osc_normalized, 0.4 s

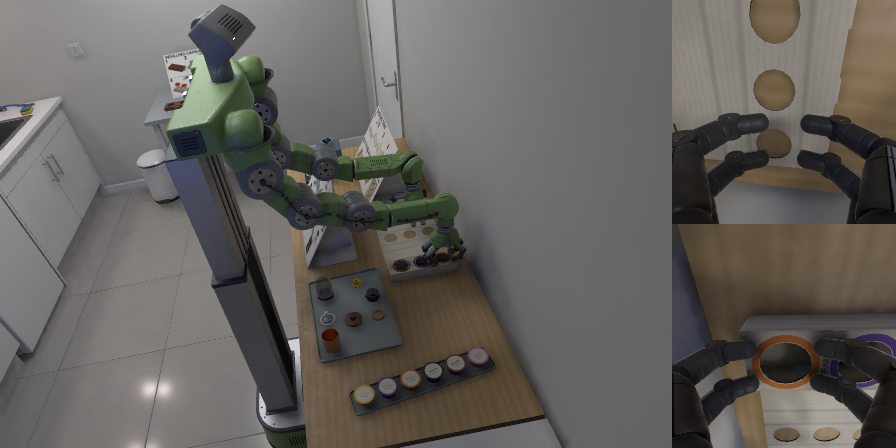R 594 -44 36, 0 10 -100, -100 -1 0, 45, tips 18 -29 129, 18 32 128, -18 31 131, -18 -31 130. L 549 173 46, 1 -10 -100, -1 100 -10, 26, tips 18 21 131, 18 -21 130, -18 -21 131, -18 20 131. Base. Camera 257 -1236 1203, -1 79 -61, 98 -11 -15

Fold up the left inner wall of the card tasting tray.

[-0.001, 0.001, -0.007, 0.003, -0.003, -0.002, 0.26, 0.000, -0.006, 0.004, 0.000, -0.005, 0.010, 0.000, 0.000, 0.000, 0.000, 0.000, 0.000, 0.002, 0.230, 0.021, -0.055, 0.002, -0.001, 0.58, 0.000, 0.000, 0.000, 0.000, 0.000, 0.000, 0.000, 0.000, 0.000, 0.000, 0.000, 0.000, 0.000, 0.000, 0.000]
